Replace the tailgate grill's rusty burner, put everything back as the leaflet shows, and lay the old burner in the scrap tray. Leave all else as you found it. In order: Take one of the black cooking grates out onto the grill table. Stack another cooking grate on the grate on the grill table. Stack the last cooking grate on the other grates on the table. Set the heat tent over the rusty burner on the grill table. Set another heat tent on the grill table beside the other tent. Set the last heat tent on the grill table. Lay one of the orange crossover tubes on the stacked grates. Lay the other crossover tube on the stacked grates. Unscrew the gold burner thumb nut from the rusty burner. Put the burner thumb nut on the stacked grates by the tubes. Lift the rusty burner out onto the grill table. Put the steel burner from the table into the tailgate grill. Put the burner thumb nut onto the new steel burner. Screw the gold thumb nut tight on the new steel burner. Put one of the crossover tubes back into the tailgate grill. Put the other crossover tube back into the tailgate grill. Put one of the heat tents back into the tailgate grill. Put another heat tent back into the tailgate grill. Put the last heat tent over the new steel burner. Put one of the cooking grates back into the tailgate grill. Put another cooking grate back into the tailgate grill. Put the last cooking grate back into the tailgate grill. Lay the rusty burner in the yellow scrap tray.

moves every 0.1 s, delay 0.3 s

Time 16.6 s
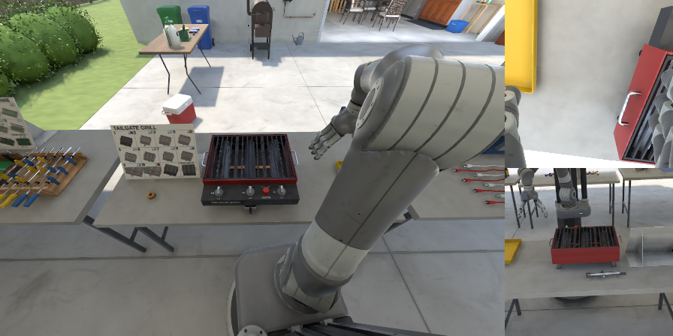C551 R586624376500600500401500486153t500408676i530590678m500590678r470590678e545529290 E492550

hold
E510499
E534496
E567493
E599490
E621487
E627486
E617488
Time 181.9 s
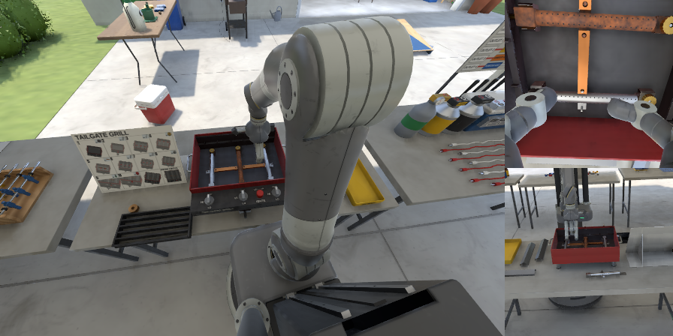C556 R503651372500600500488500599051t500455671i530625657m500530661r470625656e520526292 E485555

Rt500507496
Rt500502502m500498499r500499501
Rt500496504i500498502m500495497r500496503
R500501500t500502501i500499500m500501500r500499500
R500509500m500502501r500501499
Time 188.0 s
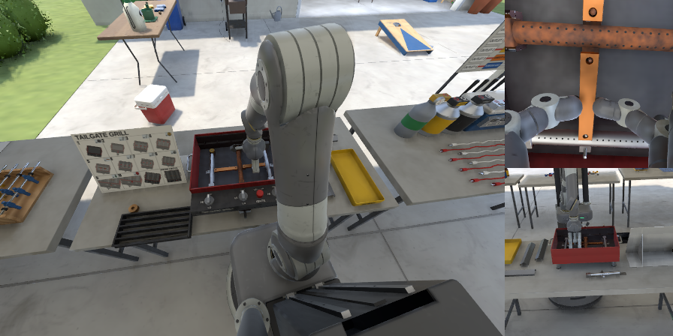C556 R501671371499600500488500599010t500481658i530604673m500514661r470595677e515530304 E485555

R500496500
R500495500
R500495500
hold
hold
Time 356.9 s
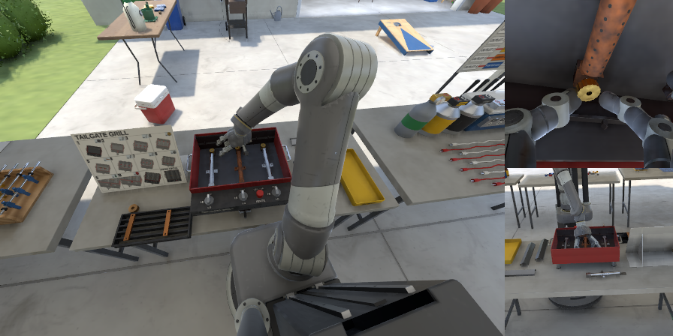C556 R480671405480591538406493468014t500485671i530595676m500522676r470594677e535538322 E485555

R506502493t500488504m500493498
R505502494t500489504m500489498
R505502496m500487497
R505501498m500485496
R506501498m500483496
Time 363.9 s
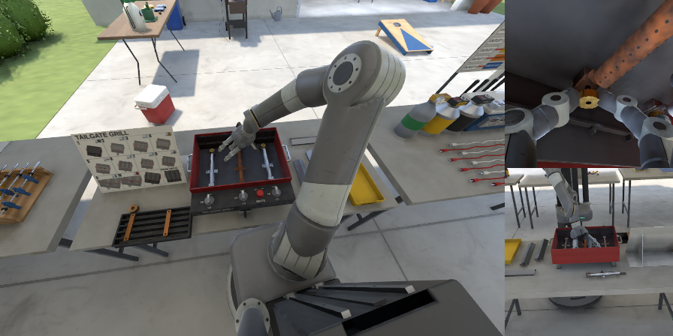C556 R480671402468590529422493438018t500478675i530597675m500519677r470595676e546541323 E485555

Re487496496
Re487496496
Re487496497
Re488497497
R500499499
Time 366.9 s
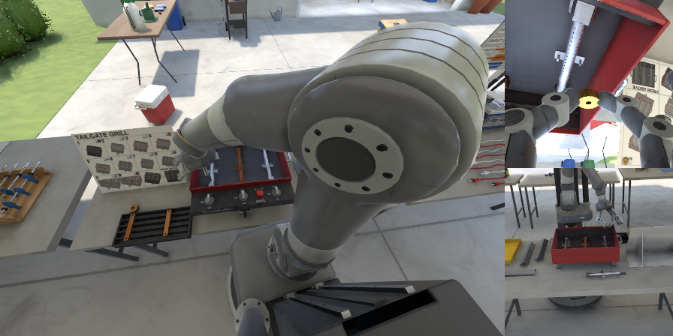C556 R443644350478591536408493462018t500478675i530595676m500519677r470595677e521523275 E485555

R471517465499506500500
R472519465499505500500
R472518464500505501500
R472518463500505501500
R473518466500504501500
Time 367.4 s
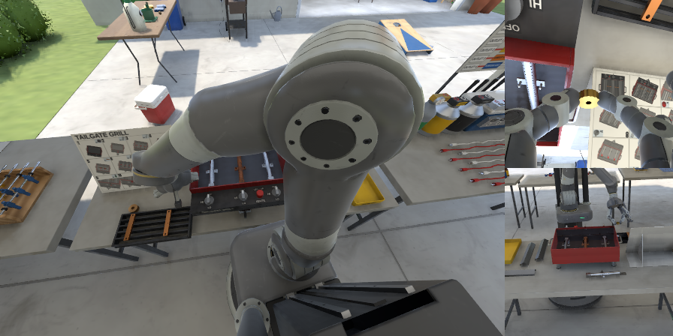C556 R426649330483591538404493472018t500478675i530595676m500519677r470595677e512526286 E485555

R480521475500503500500e469515518
R487523482500502500500
R489523485500502501500
R489523485500502501500
R488523485500502500500
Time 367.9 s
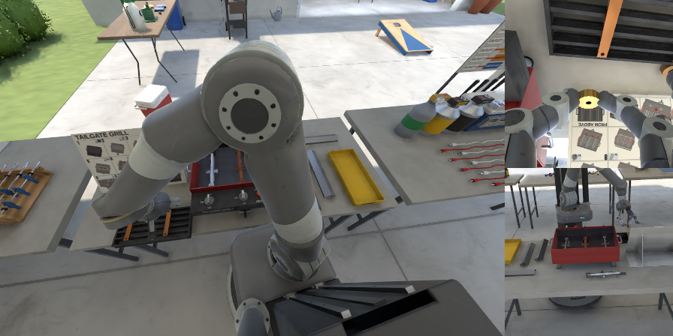C556 R413659313486591540402493480018t500478675i530595676m500519677r470595677e495533296 E485555

R489522488
R495518493
R500514498499500501500
R501513501
R501512501
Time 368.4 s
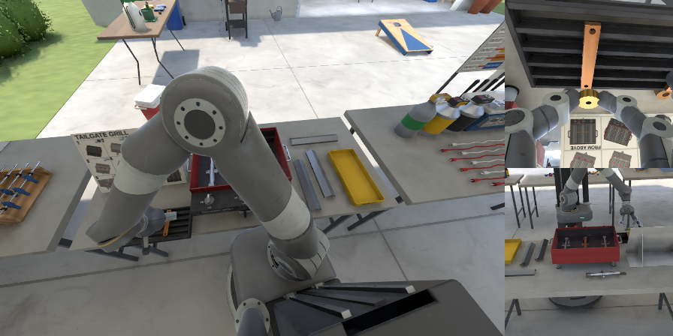C556 R407672305487591541402493484018t500478675i530595676m500519677r470595677e482541299 E485555

R501506500500500500500
hold
R500499500
hold
R500501500
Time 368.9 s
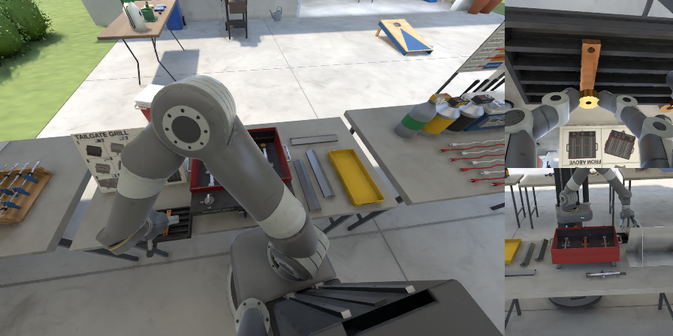C556 R407678305487591540402493484018t500478675i530595676m500519677r470595677e479543300 E485555

R500502500
R499504500
R499505500
R499505500
R500504500
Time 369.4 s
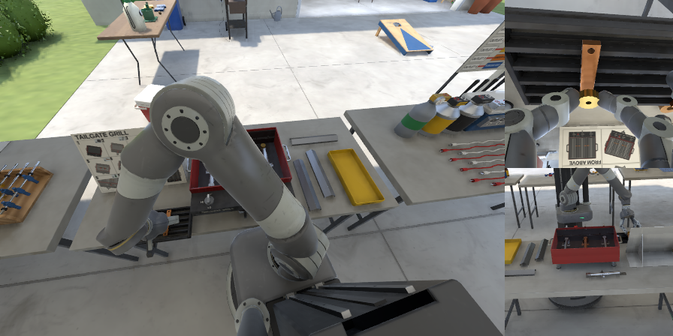C556 R406679305487591540402492484018t500478675i530595676m500519677r470595677e478543300 E485555

R500504500
R501504500
hold
R500500500
hold
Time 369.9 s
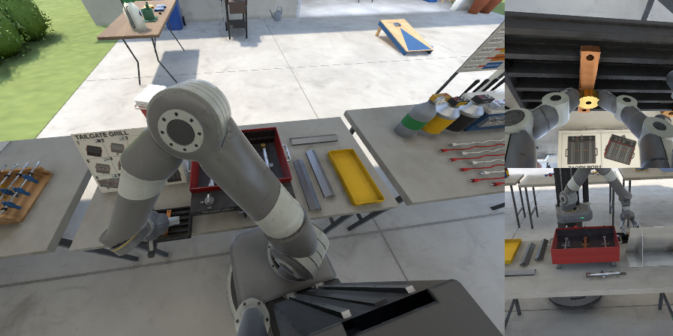C556 R406681305487591540402493484018t500478675i530595676m500519677r470595677e477545301 E485555

hold
R501500501
R502500501
hold
hold
R501501500
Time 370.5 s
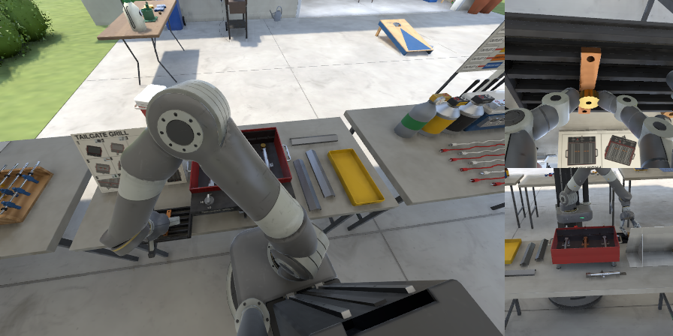C556 R407681306487591540402492484018t500478675i530595676m500519677r470595677e477544301 E485555

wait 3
Rt500516494m500477491
Rt500505498m500492497
Rt500499500m500501500
Rt500498500m500502500
Rt500497500m500502500
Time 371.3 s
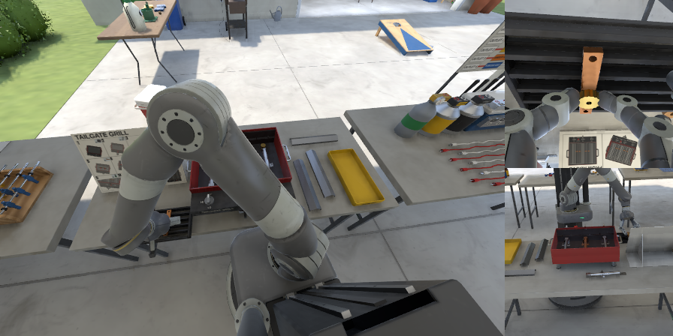C556 R407682306487591540402492484018t500478675i530595676m500519678r470595677e477544301 E485555

Rt500496500m500502500
hold
Rt500499500
Rt500497500i500512494m500504500r500512493
Rt500494500i500520489m500507500r500517491
Ri500520488r500523485
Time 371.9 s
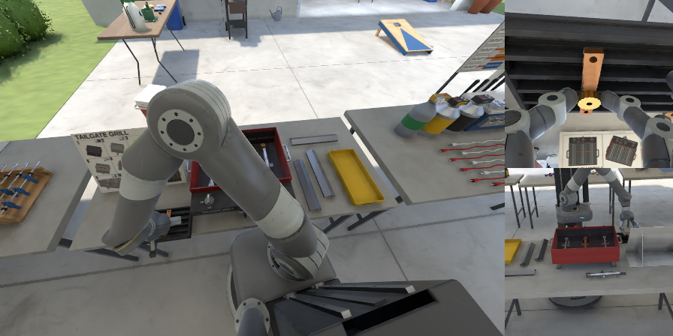C556 R407682306487591540402492484027t500474675i530595676m500523678r470595677e477545301 E485555

Ri500517488r500517488
Ri500512491r500513490
Ri500509493r500508494
hold
Rr500501499
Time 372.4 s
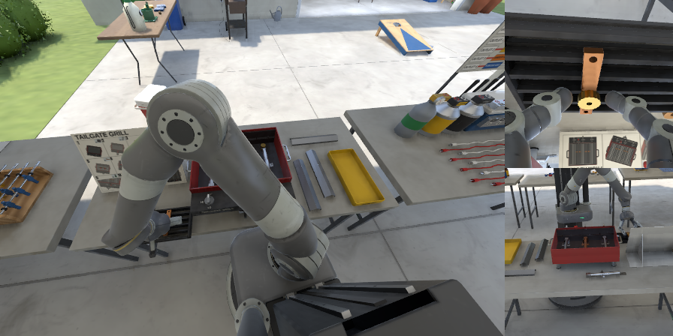C556 R407682306487591540402492484039t500468675i530620661m500530678r470620661e477545301 E485555

Ri500501499
hold
Rr500502498
R500499500t500498500m500501500
R501493498
R502487496m500502500r500503497
R503484495
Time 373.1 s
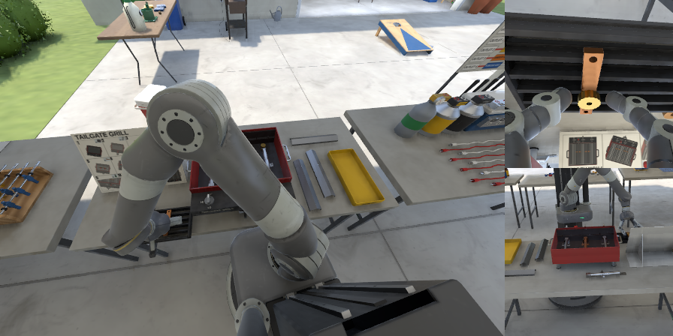C556 R407682306487591540402492484039t500468675i530623658m500530678r470622659e477544301 E485555

R503483496t500496500m500505500
R505478504498501498500t500491500m500508500
R509472512495501497500t500496500m500504500
R511470516493501497500t500490500m500510500
R511470516493501497500t500496500m500504500e531488505
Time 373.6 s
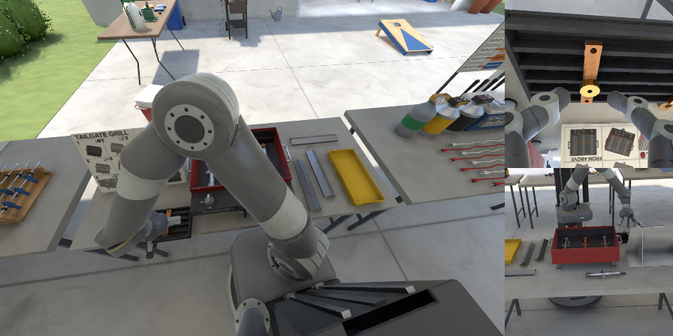C556 R408674304487591540402493484046t500465676i530623658m500534678r470622659e484539298 E485555

R511470515493501497500t500488500m500511500
R513472517493501497500t500496500m500503500
R521476524494501497500t500489500m500510500
R529482532494501498500t500496500m500503500
R533485536494501498500t500489500m500511500
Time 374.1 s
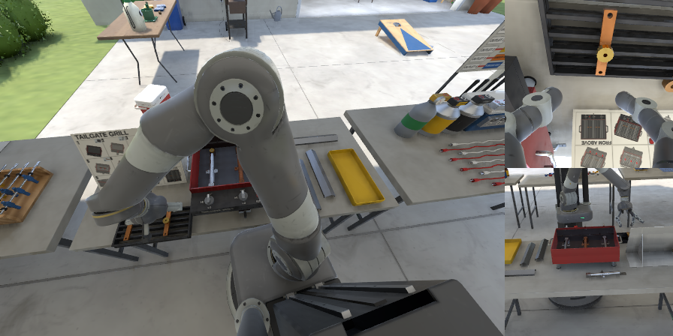C556 R415657312492595529401496486068t500454676i530623658m500545678r470622659e501532299 E485555

R533486536494501498500t500496500m500503500
R531487535494500497500t500489500m500510500
R531487535495500497500t500496500m500503500
R531486535495501497500t500489500m500511500
R531487535495501498500t500496500m500504500
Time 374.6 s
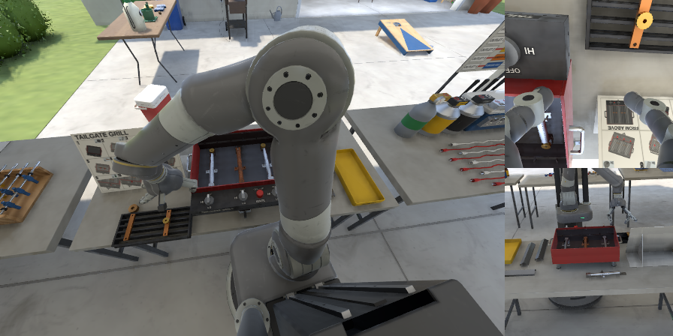C556 R431648329495598518401498487086t500445676i530623658m500554678r470622659e516527294 E485555

R531493535495501498500t500489500m500511500e512500507
R532499534t500497500m500502500
R532501533498500499500t500490500m500510500
R532501532497500499500t500497500m500502500
R531502533497500499500t500490500m500510500
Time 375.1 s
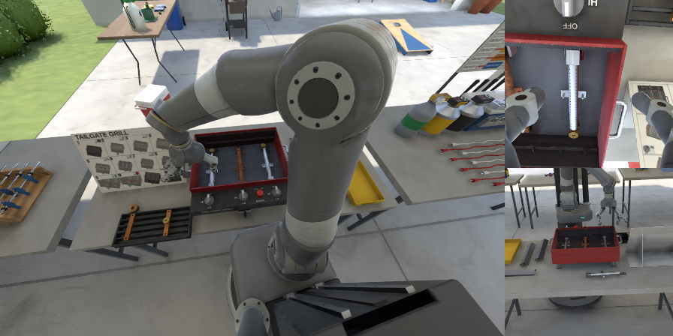C556 R448642348498600508401500488108t500434676i530623658m500565679r470622659e523526294 E485555

R531503534498500499500t500497500m500502499
R531502533498501499500t500489500m500510499
R531502532498501499500t500497500m500502500
R530502531498500500500t500489500m500510500e514507519
R527502528498500500500t500487500m500514500
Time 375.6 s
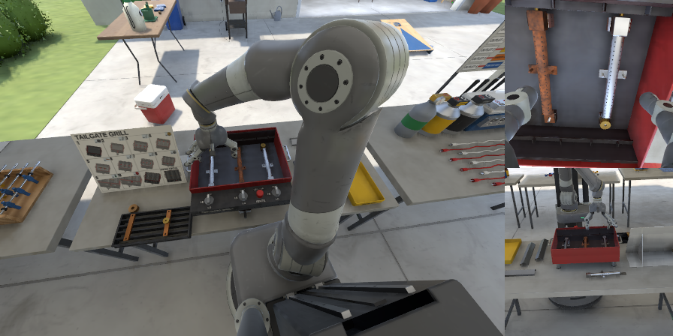C556 R466643366499600503401500487123t500426676i530623658m500572678r470622659e528529302 E485555

R516502517499500499500
R504501505
R499499500t500496500
hold
hold
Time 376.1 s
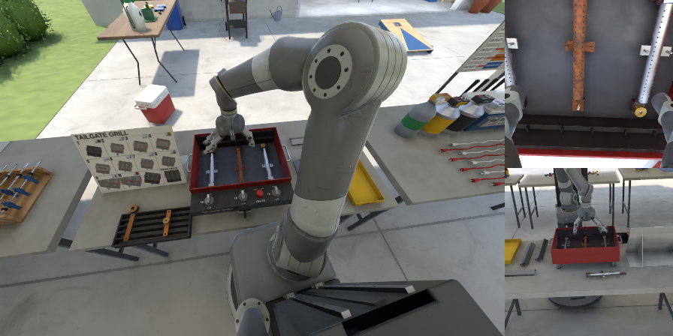C556 R478645379500600499401500488153t500410676i530623658m500590678r470622659e533532309 E485555

Ri500497502r500499501
Ri500488509r500488509
Ri500476516r500481513
Ri500480512r500474515
Ri500488506r500478511
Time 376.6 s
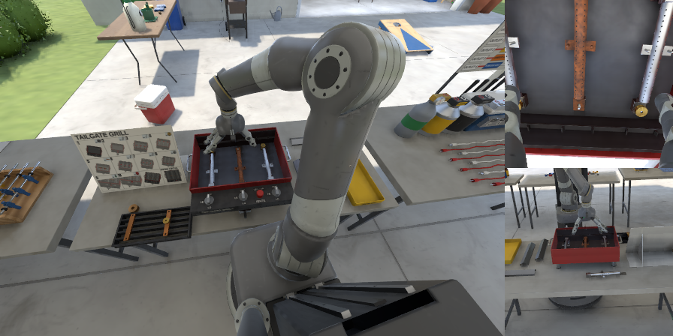C556 R478644379500600500401500488153t500407676i530620661m500591678r470621660e533532309 E485555

Ri500498500
hold
hold
R502506502t500504500i500496498m500496500r500495501
R505513505t500509500i500491498m500491500r500490500
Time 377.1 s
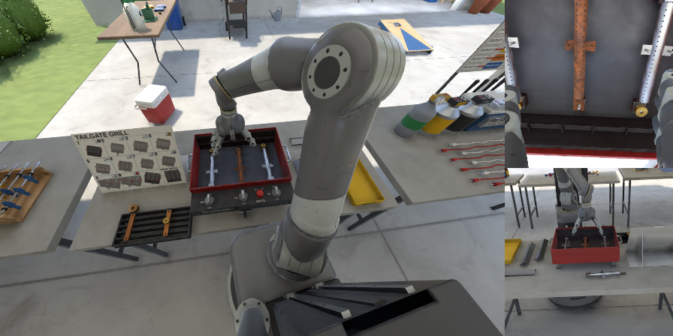C556 R478644379500600500401500488153t500407676i530591680m500591678r470592677e533532309 E485555

R506515507t500511499i500488498m500488500r500488500
R506514507t500510499m500489500r500489500
R505513506t500508499i500492499m500489500r500489500
R505514506t500507500i500490500m500489500r500489500
R504515504t500507500i500489500m500489500r500489500
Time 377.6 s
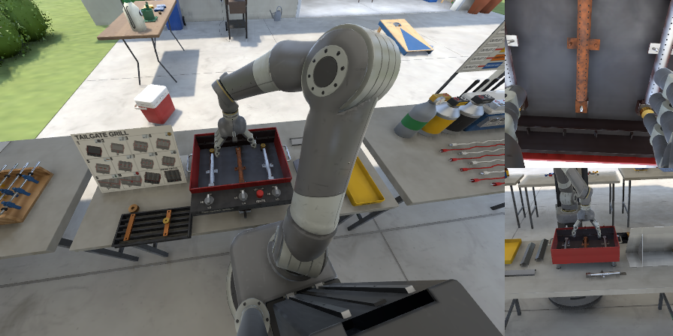C556 R480650381500600500401500488140t500417677i530579679m500580679r470579678e534534313 E485555

R503516500t500507500i500489500m500489500r500489500
R501516499t500507500i500489500m500489500r500489500
R500516500t500508500i500489500m500489500r500489500
R500517501t500508500i500489500m500489500r500489500
R501516500t500509500i500489500m500489500r500489500
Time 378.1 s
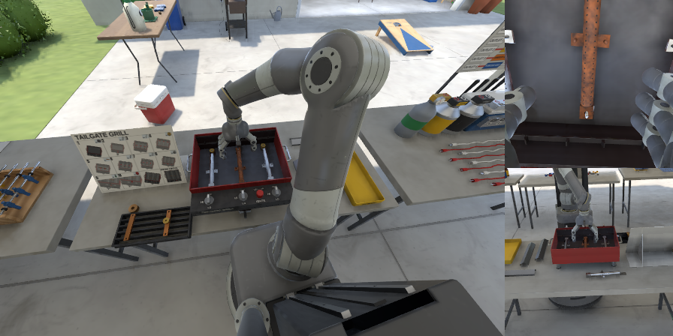C556 R483658383500600500401500488113t500427676i530565678m500563678r470563678e535536318 E485555

R500514500t500510500i500489500m500489500r500488500
R500512499t500510500i500488500m500488500r500488500
R500512500t500511500i500488500m500488500r500488500
R500512500t500510500i500488500m500488500r500489500
R500511501t500510500i500495500m500494500r500495500
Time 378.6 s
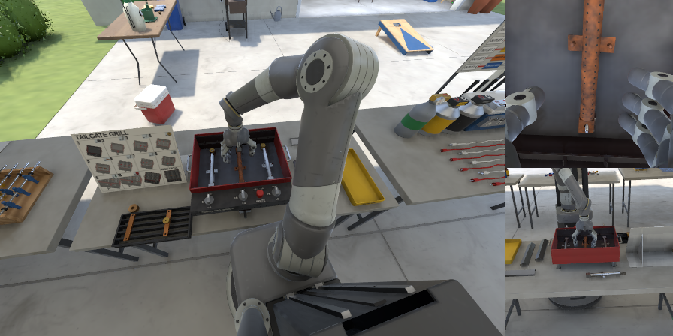C556 R482667383500600500401500488085t500439677i530549678m500547678r470547678e534539323 E485555

R500510500t500511500i500494500m500495500r500495500
R500506500t500512499
Rt500512499
Rt500503499i500497499m500498499r500498499
Rt500508499i500494499m500495499r500495499
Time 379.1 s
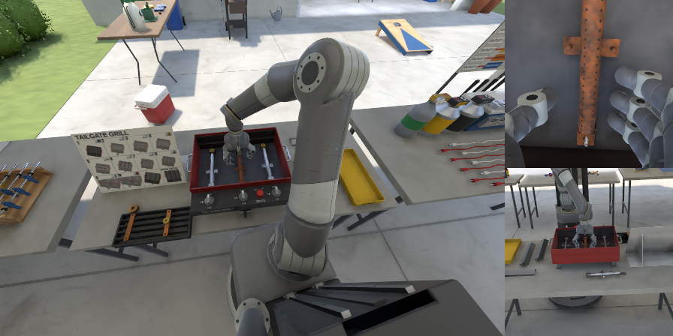C556 R482673383500600500401500488059t500453677i530536679m500535679r470535678e534542326 E485555

Rt500505500i500495500m500496500r500496500
Ri500496500m500496500
Rt500504500r500498500
Rt500504500m500499500r500499500
R499500500t500502500i500499500m500499500r500499500
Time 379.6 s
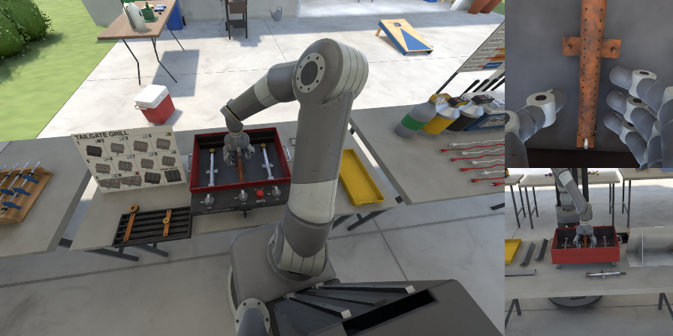C556 R482673384500600500401500488043t500464676i530530678m500530678r470530678e534542326 E485555

Rt500507498i500495499m500496499r500495499
R500500500t500502500i500499500m500499500r500499500
Rt500505499i500497499m500497499r500497499
Rt500501501i500498500m500498500r500498500
Rt500503501i500496501m500496501r500496501
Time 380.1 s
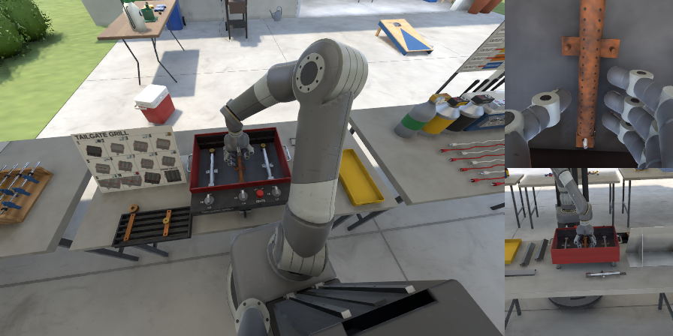C556 R482673384500600500401500488035t500469675i530527678m500527678r470527678e534542326 E485555

Rt500503501i500497501m500497501
Rt500504500i500496500m500496500r500496500
Rt500505500i500494500m500494500r500494500
Rt500505500r500494500
Ri500495500m500495500r500495500
